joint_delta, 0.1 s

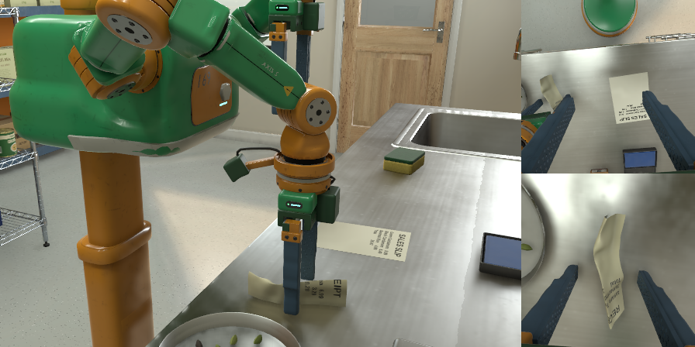R joints -56 141 35 108 110 -53 44, 354 -192 24, 0 2 -100, -10 100 2, 70. L joints 128 0 -87 83 -52 97 -94, 276 -37 225, 0 0 -100, 0 100 0, 80. Torso joints 832. Camera 542 -748 374, -38 87 -33, 91 40 1

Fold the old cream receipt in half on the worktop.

R497505501506491503486480 L500500500499500500500500
